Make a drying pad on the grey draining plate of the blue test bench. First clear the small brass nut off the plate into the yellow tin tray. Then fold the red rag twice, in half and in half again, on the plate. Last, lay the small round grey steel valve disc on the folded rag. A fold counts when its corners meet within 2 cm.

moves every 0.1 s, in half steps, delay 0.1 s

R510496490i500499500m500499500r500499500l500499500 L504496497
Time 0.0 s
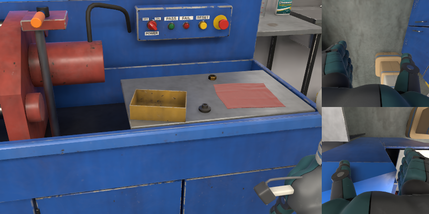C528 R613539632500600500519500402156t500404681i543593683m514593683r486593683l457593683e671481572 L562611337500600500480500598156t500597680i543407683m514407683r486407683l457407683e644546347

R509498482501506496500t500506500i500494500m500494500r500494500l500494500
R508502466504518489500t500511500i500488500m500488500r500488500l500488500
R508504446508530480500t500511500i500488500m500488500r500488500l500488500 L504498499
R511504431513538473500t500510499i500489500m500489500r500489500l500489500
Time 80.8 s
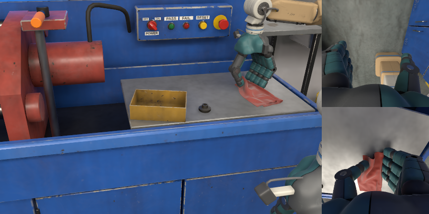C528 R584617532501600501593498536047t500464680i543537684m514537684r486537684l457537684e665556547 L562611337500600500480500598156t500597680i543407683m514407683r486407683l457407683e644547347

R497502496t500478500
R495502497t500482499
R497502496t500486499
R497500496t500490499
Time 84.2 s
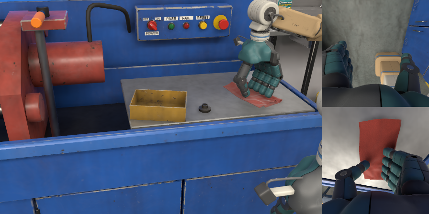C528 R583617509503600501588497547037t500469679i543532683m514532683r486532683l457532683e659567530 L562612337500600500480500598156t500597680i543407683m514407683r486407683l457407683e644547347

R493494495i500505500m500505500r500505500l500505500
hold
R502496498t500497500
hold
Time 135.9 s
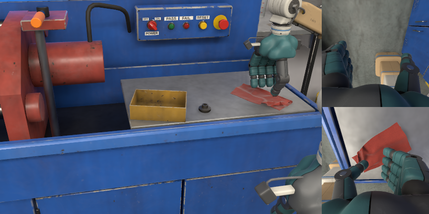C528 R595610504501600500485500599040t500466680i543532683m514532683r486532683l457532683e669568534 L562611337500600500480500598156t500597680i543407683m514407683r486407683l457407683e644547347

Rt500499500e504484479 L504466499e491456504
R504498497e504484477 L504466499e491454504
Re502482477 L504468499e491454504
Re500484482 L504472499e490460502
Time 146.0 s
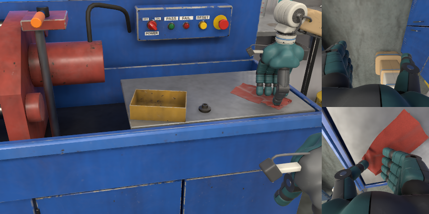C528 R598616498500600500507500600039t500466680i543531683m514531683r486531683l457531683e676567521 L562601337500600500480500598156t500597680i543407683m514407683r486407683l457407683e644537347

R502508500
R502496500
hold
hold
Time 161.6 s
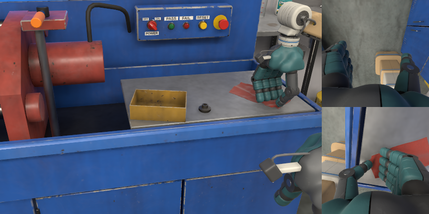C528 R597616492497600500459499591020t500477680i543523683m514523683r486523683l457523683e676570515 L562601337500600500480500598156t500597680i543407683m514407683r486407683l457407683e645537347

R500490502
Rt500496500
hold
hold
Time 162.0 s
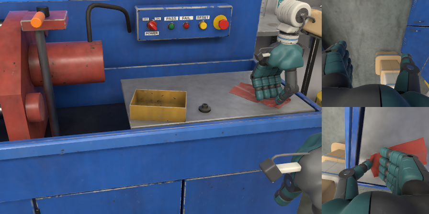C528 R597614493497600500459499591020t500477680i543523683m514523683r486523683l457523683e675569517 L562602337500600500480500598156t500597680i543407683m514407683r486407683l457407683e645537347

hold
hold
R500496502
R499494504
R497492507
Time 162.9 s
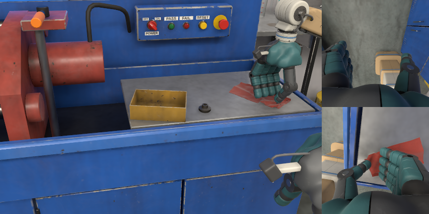C528 R596613495497600500459499591024t500473680i543523683m514523683r486523683l457523683e674568519 L562602337500600500480500598156t500597680i543407683m514407683r486407683l457407683e645537347

hold
R502496500
hold
R504496497t500496500i500504500m500504500r500504500l500504500
R504502491
R503508483502500498500
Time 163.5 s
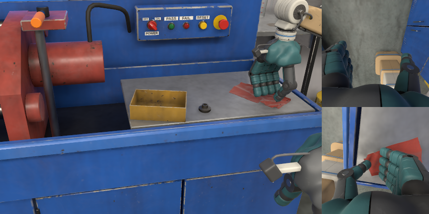C528 R595613495497600500459499591025t500473680i543524683m514524683r486524683l457524683e674568520 L562601337500600500480500598156t500597680i543407683m514407683r486407683l457407683e645537347

R504512487
R503514493
R502510500
hold
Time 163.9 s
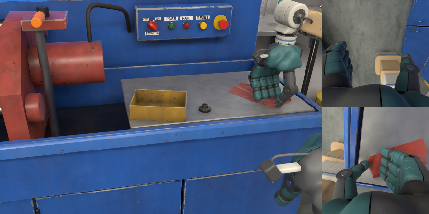C528 R596616493498600500459499591031t500470680i543527683m514527683r486527683l457527683e674569516 L562602337500600500480500598156t500597680i543407683m514407683r486407683l457407683e645537347

R502496500
hold
Rt500502500i500498500m500498500r500498500l500498500
R502496500t500505499
R500496502t500512496i500495499m500495499r500495499l500495499
R499496504t500519493i500493498m500493498r500493498l500493498
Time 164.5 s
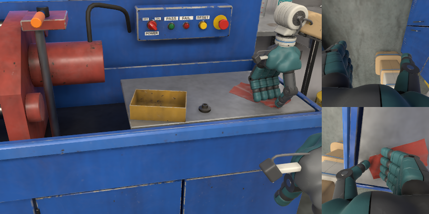C528 R596616493498600500459499591029t500471680i543526683m514526683r486526683l457526683e674569516 L562602337500600500480500598156t500597680i543407683m514407683r486407683l457407683e645537348

R499496504t500517494i500493498m500493498r500493498l500493498
Rt500513496i500494499m500494499r500494499l500494499
Rt500506499
Rt500500501
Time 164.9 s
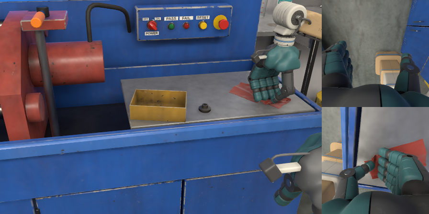C528 R595616494498600500459499591008t500485675i543520681m514520681r486520681l457520681e674569517 L562601337500600500480500598156t500597680i543407683m514407683r486407683l457407683e645537347

Rt500496503i500500501m500500501r500500501l500500501
Rt500494503
Rt500494503i500501501m500501501r500501501l500501501
Rt500494503i500501501m500501501r500501501l500501501
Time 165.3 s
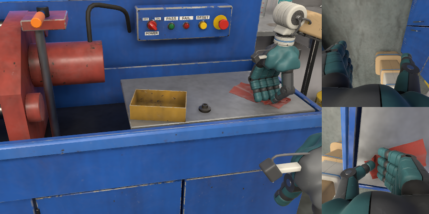C528 R595616494498600500459499591006t500485676i543518682m514518682r486518682l457518682e674569517 L562601337500600500480500598156t500597680i543407683m514407683r486407683l457407683e645537347

Rt500495503
Rt500496502i500501501m500501501r500501501l500501501
hold
Rt500498501
Rt500498501
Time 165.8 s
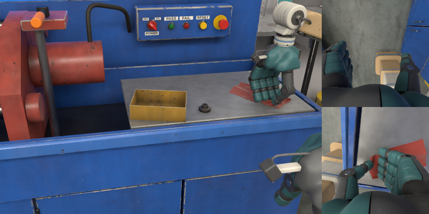C528 R595616494498600500459499591013t500480679i543519683m514519683r486519683l457519683e674569517 L562601337500600500480500598156t500597680i543407683m514407683r486407683l457407683e645537347

R502494502
R502492502
R502490502
R500488502
R500488500
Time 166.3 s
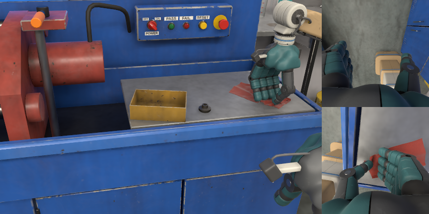C528 R595616494498600500459499591014t500479680i543519683m514519683r486519683l457519683e674568517 L562601337500600500480500598156t500597680i543407683m514407683r486407683l457407683e645537347

Rt500495500i500503500m500503500r500503500l500503500
hold
Ri500503500m500503500r500503500l500503500
hold
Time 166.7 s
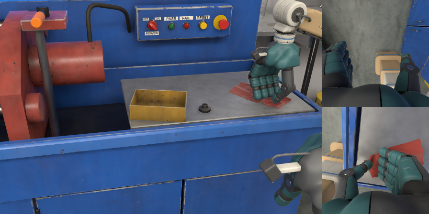C528 R595614494498600500459499591017t500478680i543520683m514520683r486520683l457520683e673568518 L562602337500600500480500598156t500597680i543407683m514407683r486407683l457407683e645537347

R502496500t500498500i500502500m500502500r500502500l500502500
R498488511500492500500t500493500i500507500m500507500r500507500l500507500
R495478525500484500500t500488500i500512500m500512500r500512500l500512500
R491480538500476498500
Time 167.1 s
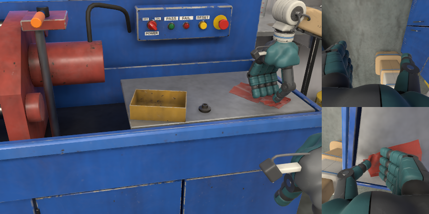C528 R594614495498600500457499590025t500474680i543524684m514524684r486524684l457524684e673568519 L562602337500600500480500598156t500597680i543407683m514407683r486407683l457407683e645537347

R487488547500470498500
R485496550500466498500t500495500
R487500547500466498500
R490504541500472500500
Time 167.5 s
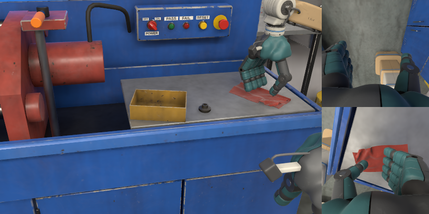C528 R591612505500600500438500579045t500464680i543534684m514534684r486534684l457534684e669562529 L562601337500600500480500598156t500597680i543407683m514407683r486407683l457407683e645537347

R492510532500480500500
R498508519
R501500506
R502496500502500502500
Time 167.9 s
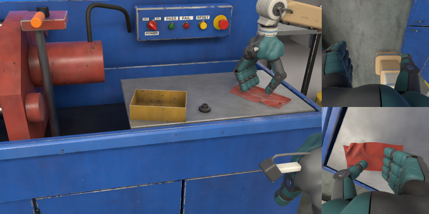C528 R589614512501600499427501568046t500462680i543535684m514535684r486535684l457535684e668558534 L562601337500600500480500598156t500597680i543407683m514407683r486407683l457407683e645537347

hold
hold
hold
R502500498
R501504496498500500500
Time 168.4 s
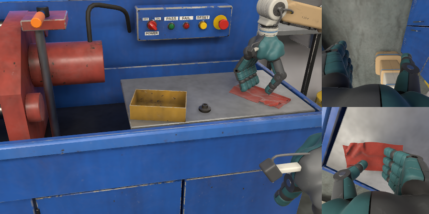C528 R589614512500600500427500568046t500462680i543535684m514535684r486535684l457535684e668559534 L562602337500600500480500598156t500597680i543407683m514407683r486407683l457407683e645537347

R501506496
R501508496
R504508497
R504508497
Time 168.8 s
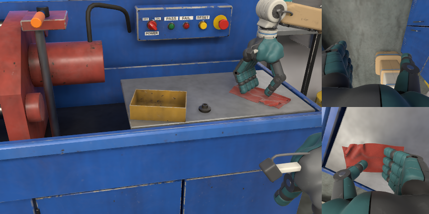C528 R589616512500600499427501568046t500462680i543535684m514535684r486535684l457535684e669559533 L562601337500600500480500598156t500597680i543407683m514407683r486407683l457407683e645537347

R502508500
R502496500
hold
hold
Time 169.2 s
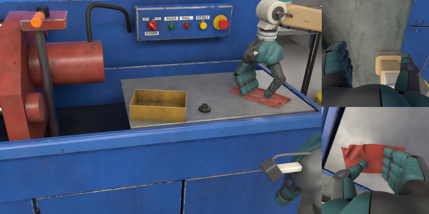C528 R589617512500600499427501568046t500462680i543534683m514534683r486534683l457534683e669560532 L562601337500600500480500598156t500597680i543407683m514407683r486407683l457407683e645537347

R504496497
hold
hold
hold
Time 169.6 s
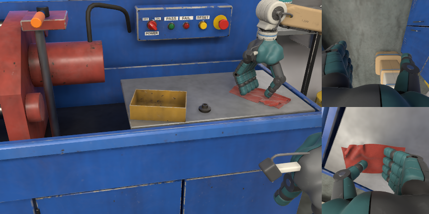C528 R589617512500600499427501568046t500462680i543534683m514534683r486534683l457534683e669560532 L562601337500600500480500598156t500597680i543407683m514407683r486407683l457407683e645537347

R502498500
R502502500
R502502500
hold
R502504500
Rm500501500r500501500l500501500
hold
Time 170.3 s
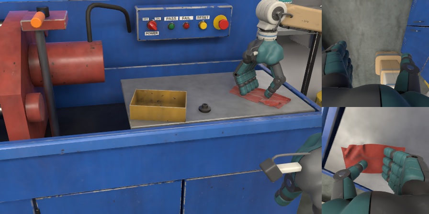C528 R589617512500600499427501568046t500462680i543534683m514534683r486534683l457534683e669560532 L562601337500600500480500598156t500597680i543407683m514407683r486407683l457407683e644537347

hold
R502502500t500504500i500496500m500497500r500497500l500497500
Rm500496500r500496500l500496500
Rt500504500i500495500m500496500r500496500l500496500
Rt500504500i500496500m500496500r500496500l500496500
Rt500504500i500496500m500496500r500496500l500496500
R504504499t500504500i500496500m500496500r500496500l500496500
